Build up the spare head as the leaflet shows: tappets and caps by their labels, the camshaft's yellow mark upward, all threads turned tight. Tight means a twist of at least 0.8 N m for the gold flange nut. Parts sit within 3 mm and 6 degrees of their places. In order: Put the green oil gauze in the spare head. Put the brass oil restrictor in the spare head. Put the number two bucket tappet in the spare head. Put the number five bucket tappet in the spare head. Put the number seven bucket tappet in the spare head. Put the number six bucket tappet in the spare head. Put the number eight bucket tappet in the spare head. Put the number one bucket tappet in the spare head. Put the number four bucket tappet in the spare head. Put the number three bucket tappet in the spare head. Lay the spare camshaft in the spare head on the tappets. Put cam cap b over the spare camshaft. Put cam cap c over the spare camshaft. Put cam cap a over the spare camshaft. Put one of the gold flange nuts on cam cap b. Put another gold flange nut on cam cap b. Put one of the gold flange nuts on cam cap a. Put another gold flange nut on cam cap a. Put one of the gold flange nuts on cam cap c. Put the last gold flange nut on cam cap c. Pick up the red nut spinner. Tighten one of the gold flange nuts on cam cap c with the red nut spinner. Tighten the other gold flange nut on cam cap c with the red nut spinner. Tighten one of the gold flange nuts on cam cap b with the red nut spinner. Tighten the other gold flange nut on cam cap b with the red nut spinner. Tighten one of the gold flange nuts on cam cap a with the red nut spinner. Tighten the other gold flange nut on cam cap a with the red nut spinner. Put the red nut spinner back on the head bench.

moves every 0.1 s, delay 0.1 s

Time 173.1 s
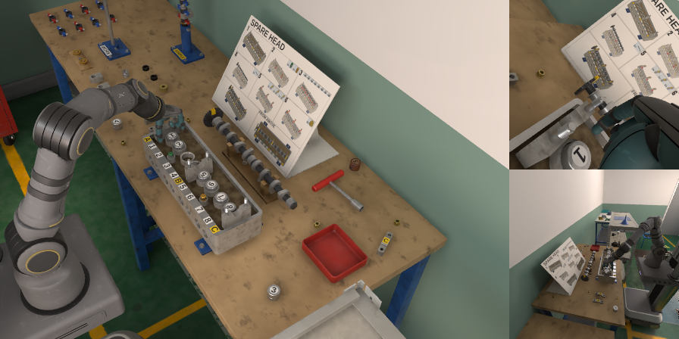C545 R446740530500600500574500568042t512501605i513576606m506536562e413661440

R488445509500503500500
R478445516500504500500
R465456526500504500500
R455472534500504500500
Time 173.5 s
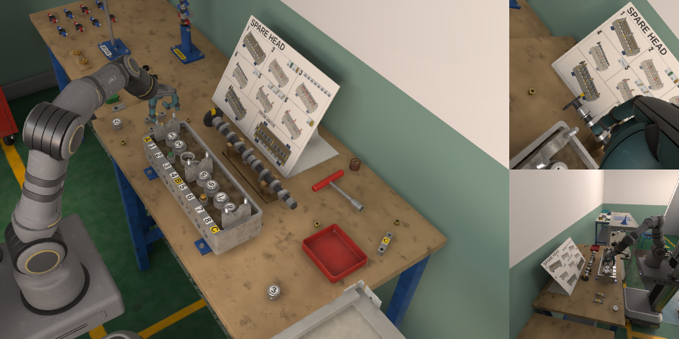C545 R442723533500600500576500565042t512501605i513576606m506536562e410659439

R449492539500504500500
R447508540500504500500
R448521540500504500500e499524545
R450530538501504500500e496527546
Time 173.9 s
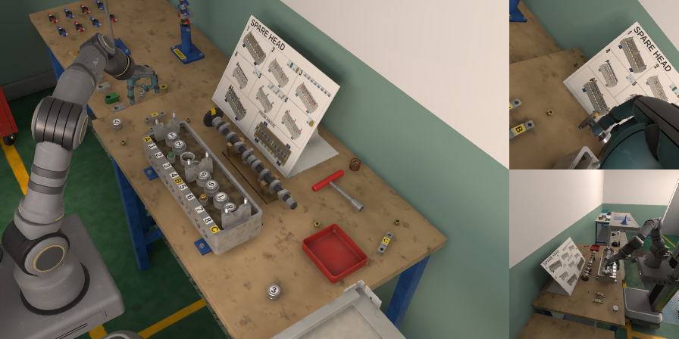C545 R424721547500600499579500561042t512501605i513576606m506536562e409664451

R452537537501504500500
R454541535501503500500
R456546533501503500500
R459549530501503500500
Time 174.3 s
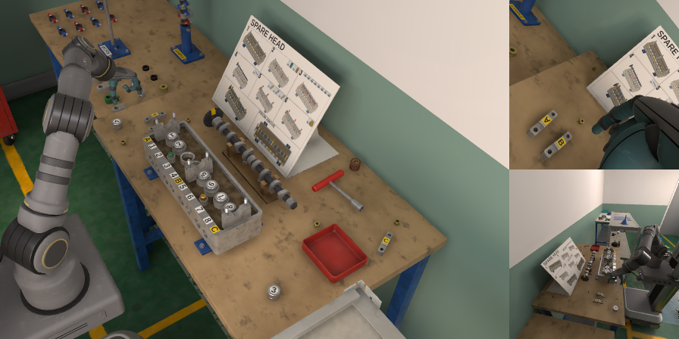C545 R411732558500600499581500558042t512501605i513576606m506536562e408671462

R464553527501504500500
R469554523501504500500
R479549516
R487540509500502500500
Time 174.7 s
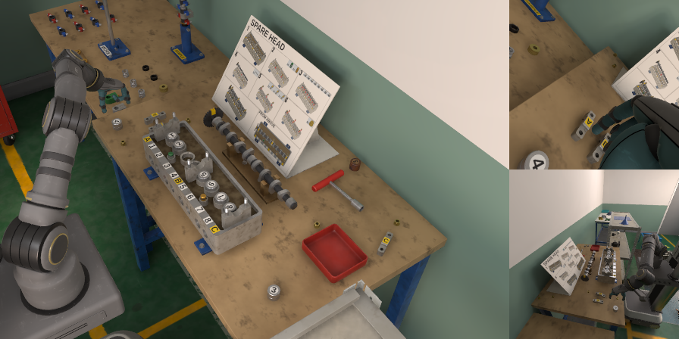C545 R400748567500600500584500555042t512501605i513576606m506536562e401683475

R495525503
hold
R500504500
hold
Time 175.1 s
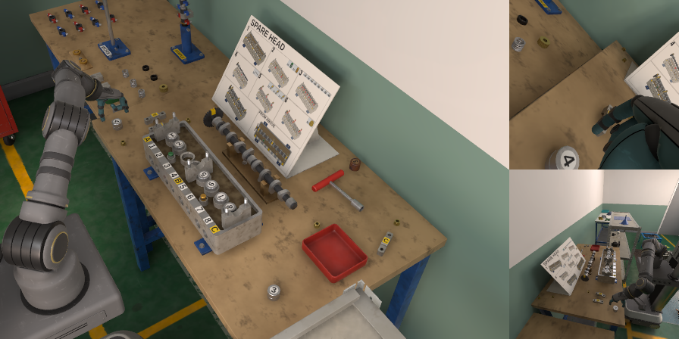C545 R398757568500600500584500554042t512501605i513576606m506536562e398690479

hold
hold
R501508500i499498500
R501516500501500500500t500506500i499493500
R501522500t500510500i499489500
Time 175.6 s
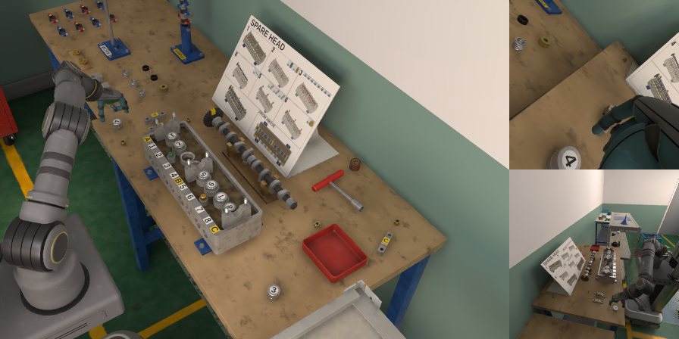C545 R398759569500600500584500554041t512502605i513574606m506536562e398691479

R501522500i500490500
R501516499t500508500i500497500
Rt500497500i500498500
Rt501502499i501493499m500500499
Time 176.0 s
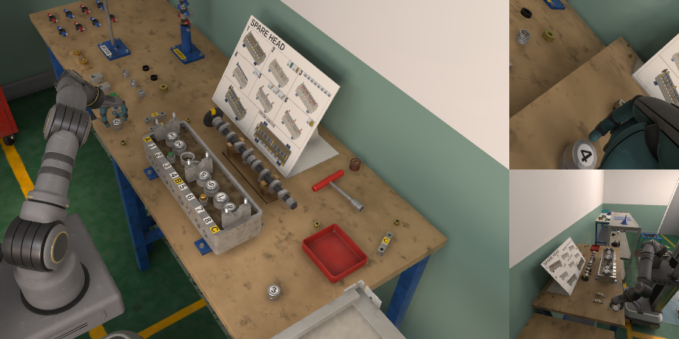C545 R398765569500600500584500554027t512511605i512566606m506536562e398693480

Rt500499500i500498500m499500500
Rt500503500i500499500
Rt500502500i500499500
Ri500497500
R501499500t500507500i500494500
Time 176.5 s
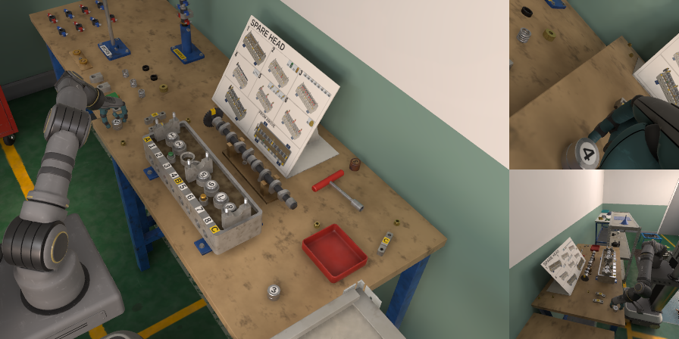C545 R398765569500600500584500554025t513512605i513562605m505536562e398693480

Rt500512500i500495500
Rt500512500i500494500
Rt500505500i500494500
Rt500501499i500494499
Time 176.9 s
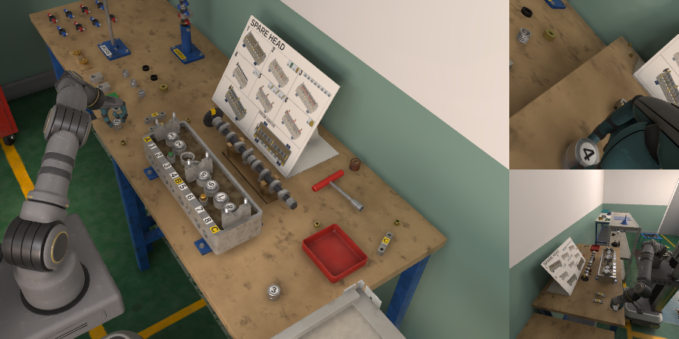C545 R398765569500600500584500554015t513520605i513559606m505536562e398693480

Rt500505498i501490497m501500498
Rt501509497i502489496m501500497
Rt501511497i501491497
Rt501513497i501491498m500500497
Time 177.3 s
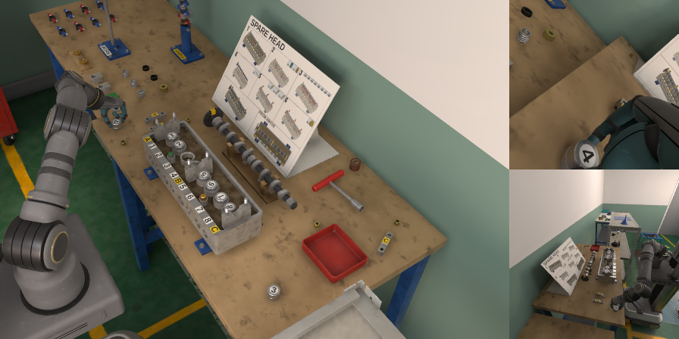C545 R398765569500600500584500554015t513518605i513556605m506536560e398693480

Rt501512498m500500497
hold
hold
Ri502489497m500500497
hold
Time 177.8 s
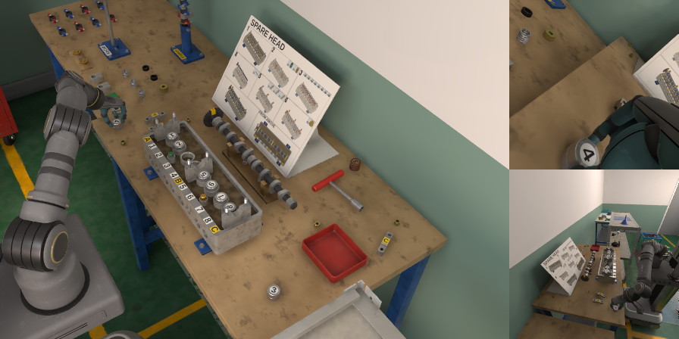C545 R398765569500600500584500554014t513520605i513557605m506536557e398693480

hold
Rt501515496i502485496m500501498
Rt501517495i502483495
Rt501518495
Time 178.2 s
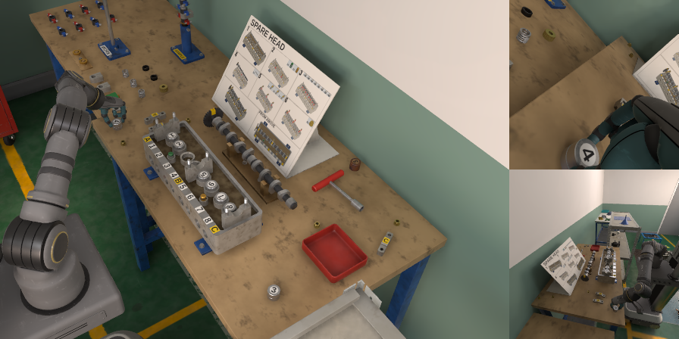C545 R398765569500600500584500554014t513520605i513557605m506537554e398693480

R501497500m500501499
R501490500e503499499
R501481499
R502466498
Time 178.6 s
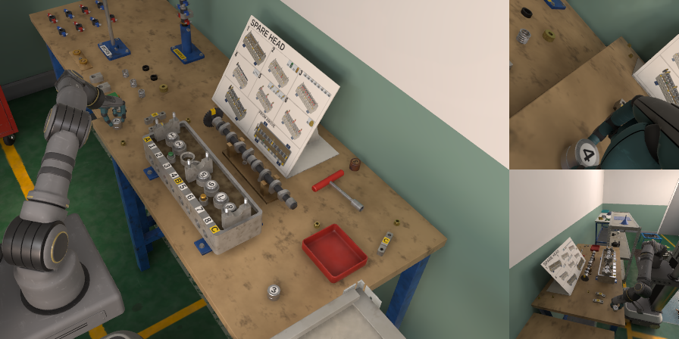C545 R398763569500600500584500554015t512520604i513557605m506538553e399692480

R503453496
R507442493
R512437488
R519436481
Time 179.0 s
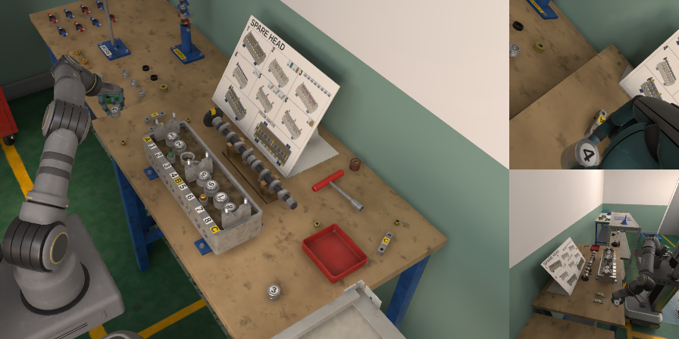C545 R399750568500600501584500554015t512520604i513557605m506538553e399687478

R525438475
R532444469e518463465
R537451464e519464461
R542460459
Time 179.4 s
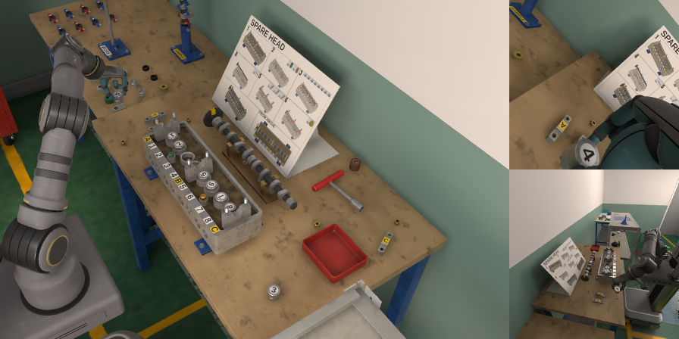C545 R408729559500600501584500554015t512520604i513557605m506538553e405673465

R545467456
R548475453
R550481452
R551488451
